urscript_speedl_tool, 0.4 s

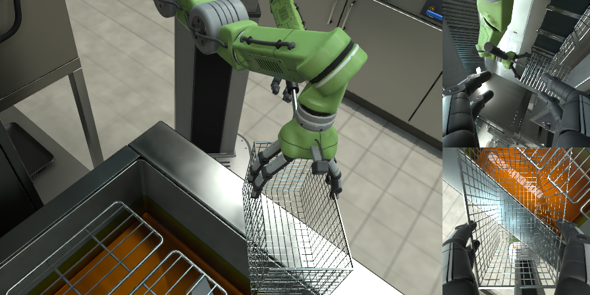R 185 579 390, 0 99 -17, -100 0 -4, 126, tips 18 -72 146, 18 72 146, -18 73 145, -18 -74 145. L 220 576 682, -21 -28 -94, -39 90 -19, 80, tips 18 48 147, 18 -48 147, -18 -48 147, -18 48 147. Camera 1694, 7 78 63, 100 -9 0

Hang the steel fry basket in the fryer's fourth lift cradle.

speedl(in_tool([-0.001, 0.019, -0.016, -0.01, 0.00, 0.06]), a=5) # right
rq_move(26) # right
set_thumb([0.000, 0.000, 0.000]) # right
set_index([0.000, 0.000, 0.000]) # right
set_middle([0.000, 0.002, -0.001]) # right
set_ring([0.000, 0.000, 0.000]) # right
speedl(in_tool([0.000, 0.000, 0.000, 0.00, 0.00, 0.00]), a=5) # left
rq_move(93) # left
set_thumb([0.000, 0.000, 0.000]) # left
set_index([0.000, 0.000, 0.000]) # left
set_middle([0.000, 0.000, 0.000]) # left
set_ring([0.000, 0.000, 0.000]) # left
